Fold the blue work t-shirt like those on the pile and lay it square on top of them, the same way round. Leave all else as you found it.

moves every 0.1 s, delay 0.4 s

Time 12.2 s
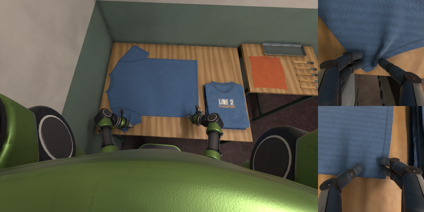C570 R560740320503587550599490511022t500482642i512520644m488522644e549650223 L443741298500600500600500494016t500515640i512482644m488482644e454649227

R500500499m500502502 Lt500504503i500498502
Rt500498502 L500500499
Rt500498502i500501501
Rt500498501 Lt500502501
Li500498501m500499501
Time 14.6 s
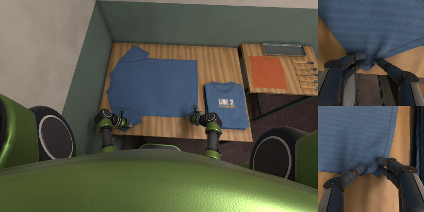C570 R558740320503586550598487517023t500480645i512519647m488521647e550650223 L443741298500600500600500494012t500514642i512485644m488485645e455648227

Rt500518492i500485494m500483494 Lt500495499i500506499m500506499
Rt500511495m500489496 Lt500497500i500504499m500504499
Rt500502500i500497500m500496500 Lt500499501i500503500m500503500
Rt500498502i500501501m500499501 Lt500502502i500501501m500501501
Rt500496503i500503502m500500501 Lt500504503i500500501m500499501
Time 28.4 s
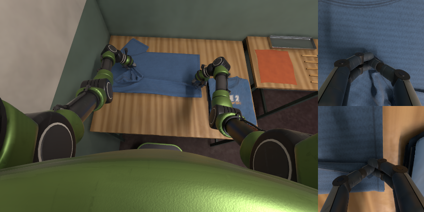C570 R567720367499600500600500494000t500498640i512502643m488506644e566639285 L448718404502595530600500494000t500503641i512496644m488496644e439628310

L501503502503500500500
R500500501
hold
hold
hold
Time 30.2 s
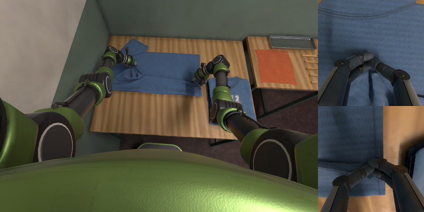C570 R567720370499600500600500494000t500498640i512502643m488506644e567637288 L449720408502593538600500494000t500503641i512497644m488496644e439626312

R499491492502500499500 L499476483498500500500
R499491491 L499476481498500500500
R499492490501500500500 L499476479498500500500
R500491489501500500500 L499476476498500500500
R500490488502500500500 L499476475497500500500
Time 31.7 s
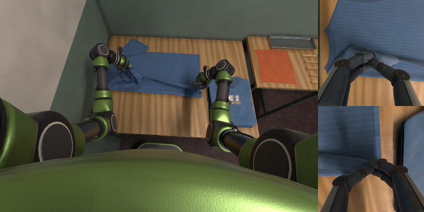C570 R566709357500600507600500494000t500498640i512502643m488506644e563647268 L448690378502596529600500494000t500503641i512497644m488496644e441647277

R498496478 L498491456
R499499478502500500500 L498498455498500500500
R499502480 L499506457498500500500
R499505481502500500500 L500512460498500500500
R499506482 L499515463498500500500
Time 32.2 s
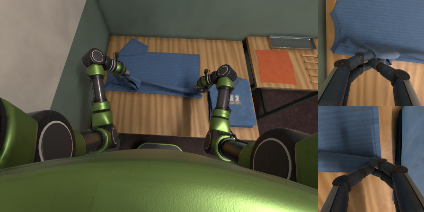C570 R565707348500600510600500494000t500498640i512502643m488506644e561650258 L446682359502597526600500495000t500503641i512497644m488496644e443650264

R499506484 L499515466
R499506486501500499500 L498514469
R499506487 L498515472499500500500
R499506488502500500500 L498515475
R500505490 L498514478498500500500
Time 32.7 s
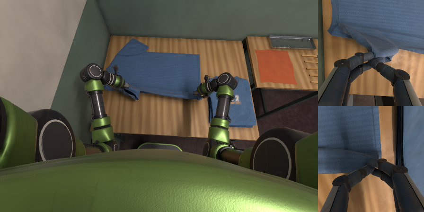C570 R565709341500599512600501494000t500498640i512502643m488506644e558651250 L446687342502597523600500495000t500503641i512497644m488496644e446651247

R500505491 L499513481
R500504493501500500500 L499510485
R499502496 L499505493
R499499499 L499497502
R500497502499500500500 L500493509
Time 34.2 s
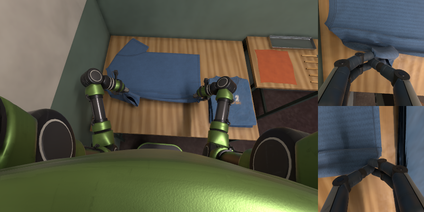C570 R565710339500599512600500494000t500498640i512502643m488506644e558651249 L446689342501598521600500495000t500503641i512497644m488496644e446651249

R501504514 L502512536
R501504514498500500500 L501514535499500500500
R500504513 L500515533
R500504512498500500500 L500516531499500500500
R500505510 L501517529
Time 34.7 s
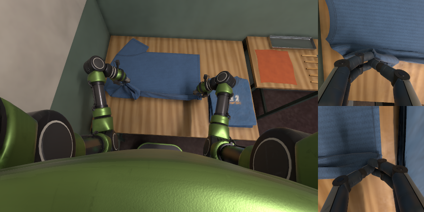C570 R565711345500600509600500494000t500498640i512502643m488506644e560650256 L447691358501598520600500495000t500503641i512497644m488496644e443650264

R501505510498500500500 L503519527499500500500
R501506510 L503520525
R501506509498500500500 L503520523
R500506508 L502520522500500500500
R500506508499501500500 L502519520499500500500
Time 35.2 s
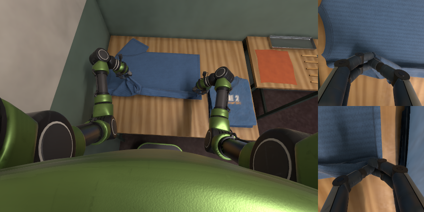C570 R565714351500600505600500494000t500498640i512502643m488506644e562648263 L447699373501598517600500494000t500503641i512497644m488496644e441646278

R500506507499501501500 L501519518
R500506507498500501500 L501519517
R500506506 L500520516500500501500
R500506505499500500500 L501519514499500501500
R500506504499500500500 L501518512
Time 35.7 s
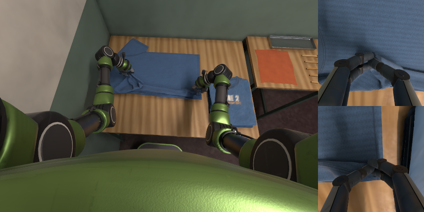C570 R566717355500600503600500493000t500498640i512502643m488506644e563647269 L448708383501599516600499494000t500503641i512497644m488496644e440641290

R500505503 L501516509
R500504502499500500500 L501514506
L501509503
hold
hold
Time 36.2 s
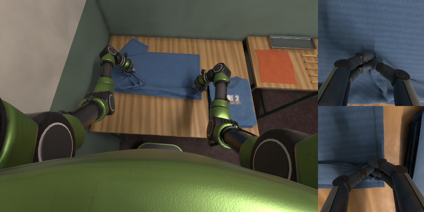C570 R566720358500600501600500494000t500498640i512502643m488506644e564645274 L448718390501599514600500494000t500503641i512497644m488496644e440635301

hold
hold
hold
hold
L499500500
hold
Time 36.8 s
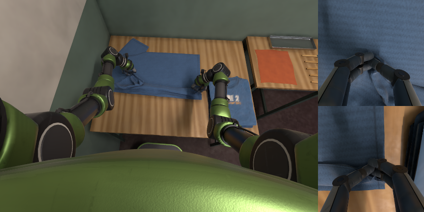C570 R566721358500600500600500494000t500498640i512502643m488506644e564644275 L449720391501599515600500494000t500503641i512497644m488496644e439633303

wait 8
R500497499 L500492497
R500495498501500500500 L500485496
R500492497502500500500 L499479495
R500490496 L499476494501500500500
R500490496502500500500 L499474491
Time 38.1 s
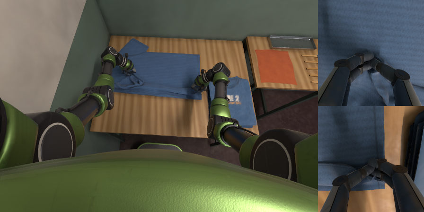C570 R566721358500600500600500494000t500498640i512502643m488506644e564644275 L448720391501599515600500494000t500503641i512497644m488496644e439633303

R500489496502500500500 L499473488
R500489494502500499500 L499473486501500500500
R500489492502500499500 L500473483
R499490491502500500500 L500472480501500499500
R499490490503500500500 L500472478
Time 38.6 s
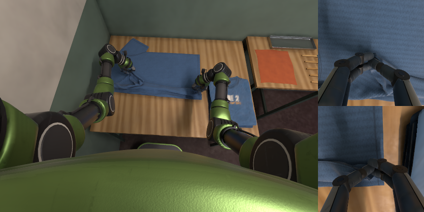C570 R566717357500600502600500494000t500498640i512502643m488506644e563646271 L448710389501599516600500494000t500503641i512497644m488496644e440638295

R499490489503500500500 L499473476501500500500
R499490488503500500500 L499474474501500500500
R500490488502500500500 L498474471501500500500
R500491487502500500500 L498475469
R500492485503500500500 L498476466501500500500
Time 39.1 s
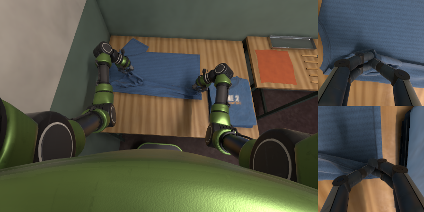C570 R565712354500600506600500494000t500498640i512502643m488506644e562648265 L448698380501599517600500494000t500503641i512497644m488496644e441644285

R500492483503500500500 L499477463
R499492483503500500500 L498479460501500500500
R498493482503500499500 L498482458501500500500
R498495481503500499500 L498487455
R499496480503500500500 L498491454
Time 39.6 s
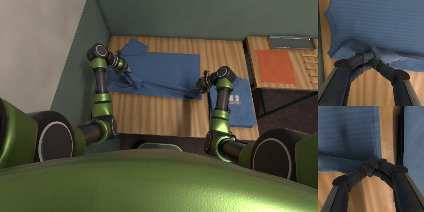C570 R565708348500599510600500494000t500498640i512502643m488506644e560650257 L447687367501598519600500495000t500502641i512497644m488496644e442648271

R499499480503500500500 L498497454499500500500
R498501480503500500500 L498502455497500500500t500485492
R498503481503500500500 L498508457495500500500
R499504483503500500500 L498512458495500500500m500514493
R499506483503500500500 L498517461495500500500i500514493
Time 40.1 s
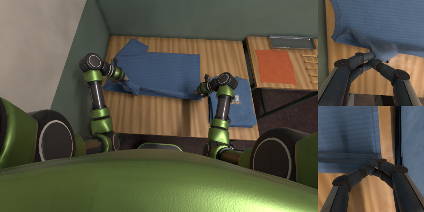C570 R565706340501599515600500494000t500498640i512502643m488506644e558651247 L446680348501598521600500494000t500502641i512497644m488496644e444651254

R499507484503500500500 L498520462495500501500
R499508484503500500500 L498522465495500501500t500485491
R500509485503500499500 L498523468495500500500m500515492
R500509487503500499500 L499525471496500500500
R499510488 L500526473496500500500
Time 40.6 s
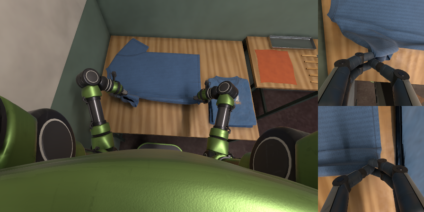C570 R564708333501598520600500494000t500498640i512502643m488506644e555651237 L445685329501599515600499495000t500502641i512497644m488496644e448651239

R499510489503500500500 L500527474497500501500
R499510489503500500500 L500528475497500500500
R499509490503500500500 L500528478497500500500
R499509491502500500500 L499528481497500500500
R500509493502500500500 L499527484
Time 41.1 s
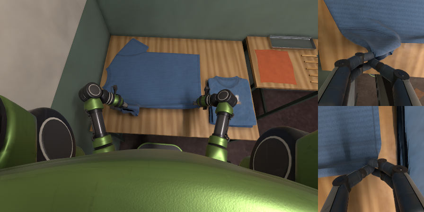C570 R564712327502597524600500494000t500498640i512502643m488506644e552651231 L445696315501600508600500495000t500502641i512497644m488496644e452649229

R500509495502500500500 L499527486498500500500
R500508495502500500500 L499525489498500501500
R500508496502500500500 L499523492498500501500
R500507497502500500500 L499521495498500500500
R500506498 L500519497
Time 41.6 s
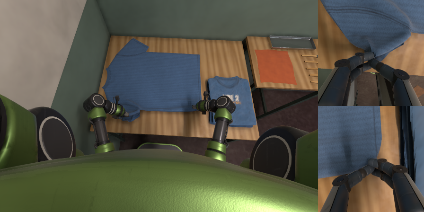C570 R564717324501596528600500494000t500498640i512502643m488506644e551650227 L444709306501600504600499495000t500502641i512497644m488496644e454648224

R500504498 L500512498499500500500
R500502499
L500501499
hold
hold
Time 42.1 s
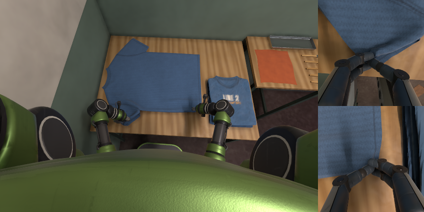C570 R564720322501595530600501494000t500498640i512502643m488506644e550650226 L444720303501600501600499495000t500502641i512497644m488496644e454648224

R500498500 L499495501501500500500
R500496500 L499490502
R500495501499500500500 L499486503502500500500
R500494502 L500485504
R500494503499500500500 L500484506502500500500
R500494504499500500500 L500483509502500500500
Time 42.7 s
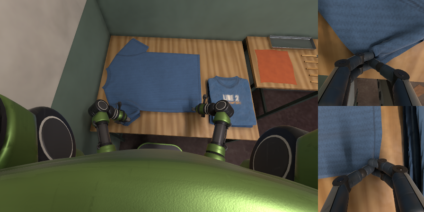C570 R564720322501595530600500494000t500498640i512502643m488506644e550650226 L444719304500600501600500495000t500502641i512497644m488496644e454648224

R500494504498500500500 L500482511502500500500
R500494504 L501481512502500500500
R500493505498500500500 L501481513503500500500
R500493505498500500500 L501481514
R500493506498500500500 L501482515503500499500
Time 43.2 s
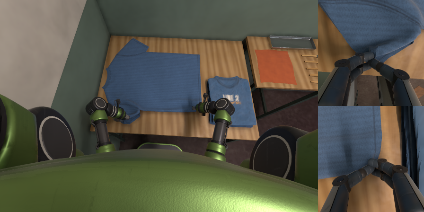C570 R564718324501596529600500494000t500498640i512502643m488506644e551650227 L444712307500600504600500495000t500502641i512497644m488496644e454648225

R500493507498500500500 L501482517503500499500
R501493508498500500500 L501482518503500499500
R501493509498500500500 L501482520503500500500
R501494509498500500500 L501482521503500500500
R500494509498500500500 L501482522503500500500
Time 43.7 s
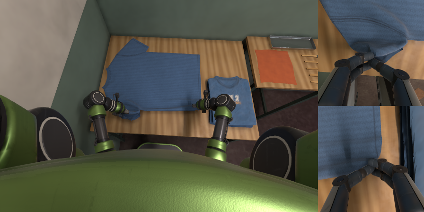C570 R564715326501597525600500494000t500498640i512502643m488506644e552651231 L444704313501600508600500495000t500502641i512497644m488496644e452649228

R500494509498500500500 L500482523503500500500
R501494510497500501500 L500483524504500500500
R502494511 L500483526504500500500
R502494512498500500500 L500484529504500499500
R501495513498500500500 L500484531503500499500
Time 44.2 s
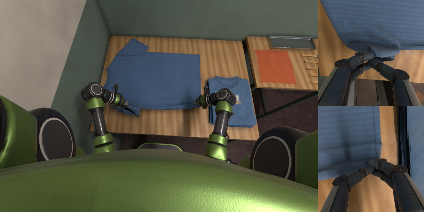C570 R564712331502598522600500494000t500498640i512502643m488506644e554651236 L445696323501599512600500495000t500502641i512497644m488496644e449650236

R501495514497500500500 L500485532503500500500
R501495515 L501487534504500500500
R501495515498500500500 L501490536
R501497515498500500500 L501497537
R501500514497500500500 L501502538
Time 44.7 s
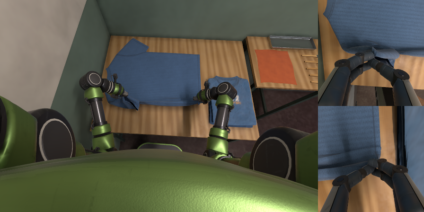C570 R565710336501598518600500494000t500498640i512502643m488506644e557651243 L445689337501598517600500495000t500502641i512497644m488496644e446651247

R501502514497500500500 L500508536500500500500
R501503513 L500510535499500500500
R501504513498500500500 L500512532
R501504512498500500500 L500513530499500500500
R501505511498500500500 L501515528
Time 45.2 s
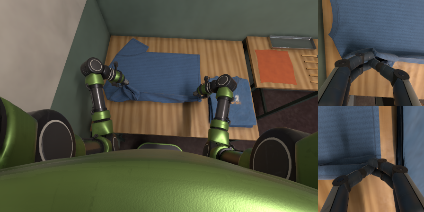C570 R565709343501599514600500494000t500498640i512502643m488506644e559651252 L445687354501598520600500495000t500502641i512497644m488496644e443650262

R501505510498500501500 L501516527499500500500
R501505509498500501500 L502517525
R501505509498500500500 L502517524499500500500
R501505509498500500500 L501516522
R500505509498500500500 L500515520
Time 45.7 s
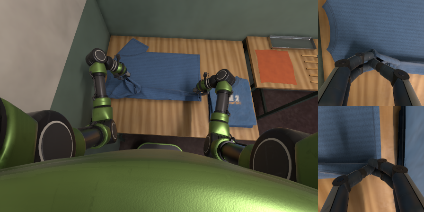C570 R565711349501599510600500494000t500498640i512502643m488506644e561649259 L446693368501598518600500495000t500502641i512497644m488496644e441647275

R500505508498500500500 L500516518500500500500
R500505507498500500500 L500517517499500500500
R501505507498500500500 L500517517
R501505506498500500500 L500516516499500500500
R501505506498500500500 L500516513
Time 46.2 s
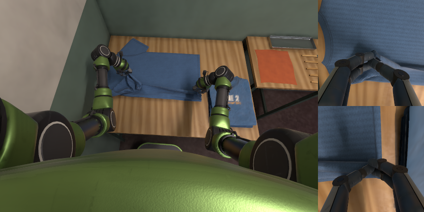C570 R566714353500600507600500494000t500498640i512502643m488506644e562648266 L446701379501599516600500495000t500502641i512497644m488496644e440643286

R500506505 L500516512
R500505505499500500500 L500517510500500500500
R500505504499500500500 L500517510499500500500
R501505503498500500500 L500516508
R501505503 L501515507
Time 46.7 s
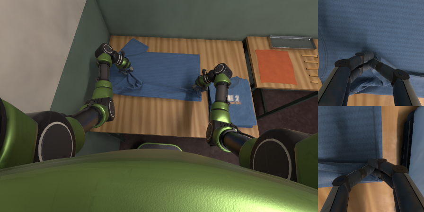C570 R566717356500600503600500494000t500498640i512502643m488506644e563646271 L446710386501599514600500495000t500502641i512497644m488496644e439638295

R501505502499500500500 L501514505
R500504500 L501512504500500500500
R500502500 L500507501
L500502500
hold
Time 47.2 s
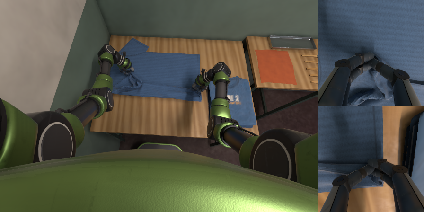C570 R566720358500600501600500494000t500498640i512502643m488506644e564644275 L446718391501599513600499495000t500502641i512497644m488496644e438633304

hold
hold
hold
hold
hold
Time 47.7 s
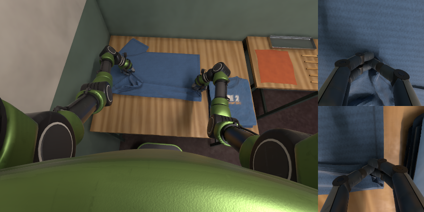C570 R566721359500600500600500494000t500498640i512502643m488506644e564644275 L446720392501599513600499495000t500502641i512497644m488496644e438631306

hold
hold
R500500502
R501500504
R501500507
R501500507
R501500507
R501500507
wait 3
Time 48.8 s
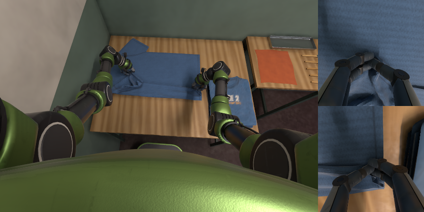C570 R567721362500600500600500494000t500498640i512502643m488506644e565642279 L446720392501599513600499495000t500502641i512497644m488496644e438631306

hold
Ri500489495 Lt500485492i500513493m500514493
Rt500503498i500499499m500496498 Lt500496497i500503497m500504497
Rt500483504i500517503m500514502 Lt500516503i500484501m500485501
Rt500475505i500528503m500526503 Lt500531504i500472502m500477502
Rt500469505i500525503m500527503 Lt500532505i500473503m500477502
Rt500479502i500519501m500522501 Lt500523502i500479501m500480501
R500499499499500500500t500487500m500509500 Lt500509501i500490501
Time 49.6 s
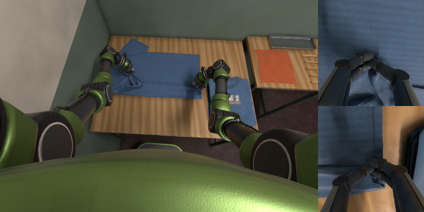C570 R567721363500600500600500494000t500497641i512504643m488506644e565642280 L446720392501599513600499495000t500502641i512496644m488495644e438631306

Rt500492500m500503500 Li500496500m500494500
Rm500499500
Rt500496500
Rt500498500
Rt500499500
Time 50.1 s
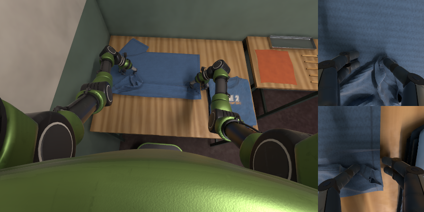C570 R567721363500600500600500494051t500465645i512532646m488535647e565641281 L446720392501599513600499495052t500536645i512466647m488467646e438631306

Rt500501500 L500499499
R500499501 L500499501
R501499503t500502500 L500498504
R501498506 L500498507
R501498507t500502500 L500497508
R500497509 L501497509
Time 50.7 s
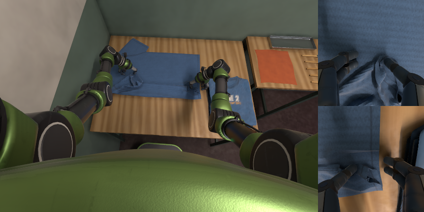C570 R567721363500600499600500494055t500462645i512534646m488534647e565641281 L446721392501599513600499495052t500536646i512466646m488466646e438630307

R500495511501500500500 L501496509
R500493512504500500500 L501494509502500500500
R500491512507500500500 L501491508505500500500
R500486512511500500500 L501485507509500500500
R500480512514500499500 L501479506512500500500
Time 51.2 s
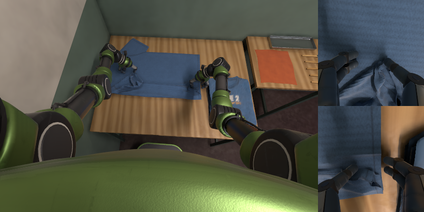C570 R567720367500600500600500494053t500464645i512534646m488534647e566639285 L446720396501599513600499495052t500536646i512466646m488466646e437624314

R500475512515500499500 L500474505513500499500
R499472511515500499500 L500472504513500499500
R499473510513500499500 L500473504511500499500
R499477508511500500500 L500476504509500500500
R499485506507500500500 L500484502506500500500
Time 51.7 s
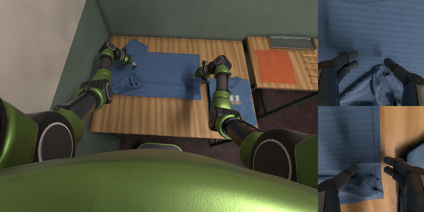C570 R567713374501599516600500494053t500464645i512534646m488534647e565642280 L447713401501597526600500495052t500536646i512466646m488466646e438632305

L500492501
hold
hold
R500499499
L501499497t500496500i500504500m500504500
